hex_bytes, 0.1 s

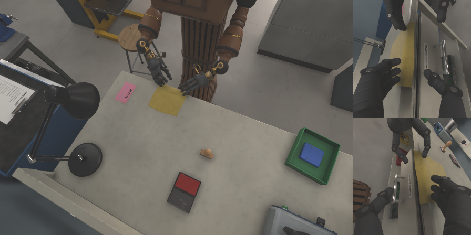R -125 844 577, 54 49 -69, -34 -62 -70, 81, tips 0 -50 145, 23 49 147, 0 49 147, -23 49 147. L -18 849 502, -85 42 -32, 23 84 49, 50, tips 0 35 145, 23 -33 147, 0 -33 146, -23 -34 147. Camera 840, -7 93 37, 100 8 0

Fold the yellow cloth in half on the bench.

8098147FA7F87FA7F072280084F8008007B18008007B18008007C37FE8057F97FD80080080098480080080080080080080080080080080D7FC
